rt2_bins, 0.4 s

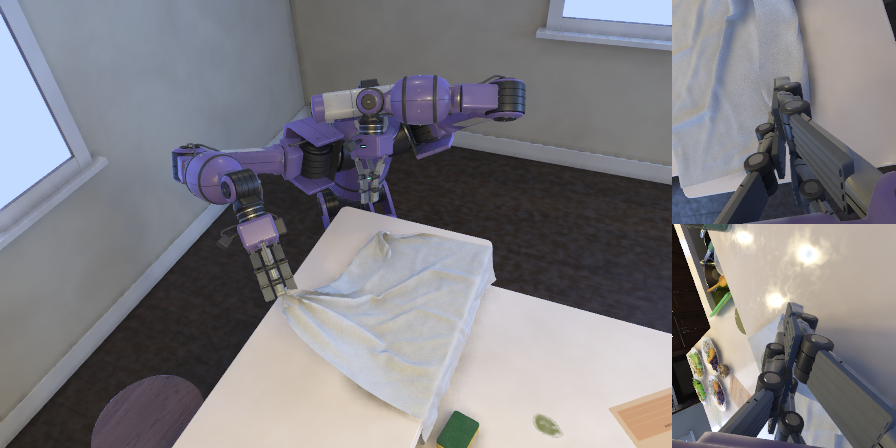R 612 -419 189, 71 7 -70, -71 4 -71, 0. L 356 -100 157, 43 -21 -88, -74 -64 -21, 0. Camera 1471 -482 1111, -73 18 -66, 32 94 -10

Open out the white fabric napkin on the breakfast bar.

0 128 128 128 128 128 128 255 137 136 116 126 150 141 133
